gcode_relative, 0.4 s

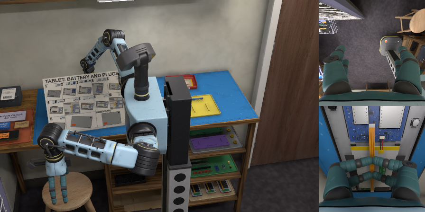R 287 -629 865, 0 0 -100, -2 100 0, 0, tips 19 -6 108, 19 7 108, -19 7 108, -19 -6 108. L 387 409 1190, 0 0 -100, 0 -100 0, 112, tips 19 66 131, 19 -66 131, -19 -66 131, -19 66 131. Base. Camera 207 1409 2227, -13 -80 -59, -99 16 1

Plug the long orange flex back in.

T1 G91 G1 X11.6 Y0.4 Z-5.8
